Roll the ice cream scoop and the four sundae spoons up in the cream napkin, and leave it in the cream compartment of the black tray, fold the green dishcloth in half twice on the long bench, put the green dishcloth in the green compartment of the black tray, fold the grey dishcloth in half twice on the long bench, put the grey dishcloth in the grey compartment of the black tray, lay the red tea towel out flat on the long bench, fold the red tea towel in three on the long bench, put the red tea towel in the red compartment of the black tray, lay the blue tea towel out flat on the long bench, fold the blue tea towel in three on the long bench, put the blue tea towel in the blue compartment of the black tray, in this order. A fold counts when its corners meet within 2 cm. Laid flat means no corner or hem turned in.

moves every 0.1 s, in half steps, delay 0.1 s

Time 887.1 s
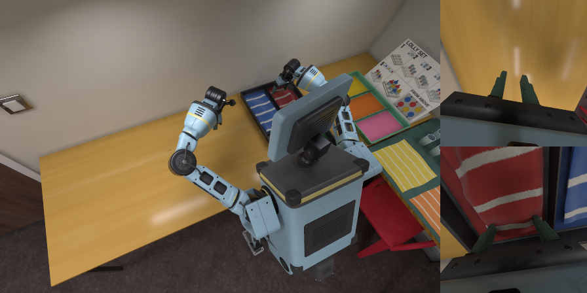C562 R606777500495599510409499459078e660727437 L503738405500600500516500401030e472696335

R500502500
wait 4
R500502500
R500504500
R500506500
R500508500
hold
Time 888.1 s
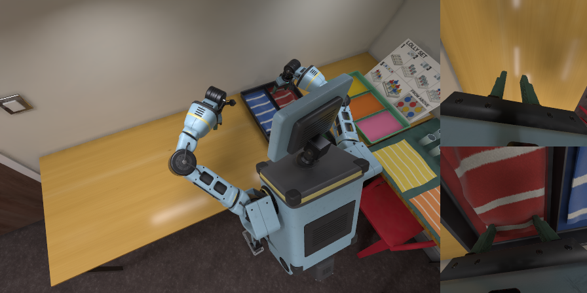C562 R606778500495599510409500459078e661728437 L503738405500600500516500401030e472696335

hold
R499508502500500500503
R501508503
R504508501499500502503
R506508502
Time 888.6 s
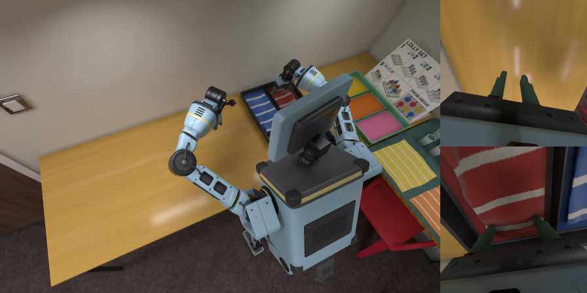C562 R606778500496599510409500459083e660728437 L503738404500600500516500401030e472696335

R506510502499500502504
R505510504
hold
hold
